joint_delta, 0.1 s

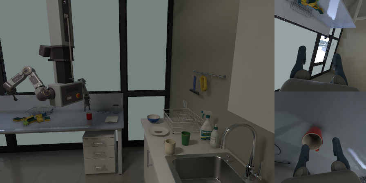R joints 107 48 -26 81 -14 -20 -31, 247 -546 904, 0 0 -100, 28 96 0, 62. L joints 147 -3 -39 114 -69 21 -34, 494 248 1278, 85 -40 -34, 42 91 0, 72. Torso joints 628. Base. Camera -1335 1181 1628, 41 -89 -20, -91 -42 0

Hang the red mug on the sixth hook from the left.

R337509629366501479539479 L500500500500500500499500 B500500500
